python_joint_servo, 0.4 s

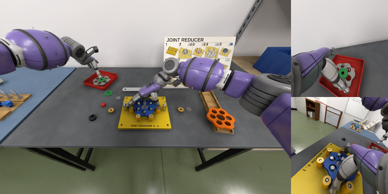R joints 109 29 -89 79 121 -66 -49, 491 -5 33, -26 3 -97, -6 100 5, 96, tips 12 -16 120, 27 143 98, 4 133 118, -10 35 63. L joints 131 37 -119 58 86 -42 58, 737 297 88, 10 -20 -97, -91 -42 -1, 96, tips 14 7 124, 27 -143 98, 4 -135 117, -10 -35 63. Torso joints 385. Base. Head 0 45. Camera 182 0 417, 71 0 -71, 0 -100 0
right.servo_j([1.907, 0.501, -1.551, 1.377, 2.114, -1.160, -0.848])
right.gripper.move(0.096)
right.move_thumb(0.012, -0.016, 0.120)
right.move_index(0.027, 0.143, 0.098)
right.move_middle(0.004, 0.133, 0.118)
right.move_ring(-0.010, 0.035, 0.063)
left.servo_j([2.281, 0.643, -2.082, 1.013, 1.505, -0.725, 1.018])
left.gripper.move(0.096)
left.move_thumb(0.014, 0.007, 0.124)
left.move_index(0.027, -0.143, 0.098)
left.move_middle(0.004, -0.135, 0.117)
left.move_ring(-0.010, -0.035, 0.063)
torso.move(0.385)
base.move(0.000, 0.000, 0.000)
head.move(-0.001, 0.785)

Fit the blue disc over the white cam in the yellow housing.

right.servo_j([1.907, 0.499, -1.551, 1.376, 2.114, -1.160, -0.847])
right.move_thumb(0.010, 0.006, 0.125)
right.move_index(0.027, 0.144, 0.096)
right.move_middle(0.004, 0.134, 0.118)
right.move_ring(-0.010, 0.035, 0.064)
left.servo_j([2.280, 0.643, -2.082, 1.011, 1.507, -0.724, 1.015])
left.move_thumb(0.014, 0.008, 0.124)
left.move_index(0.027, -0.144, 0.096)
head.move(0.001, 0.784)
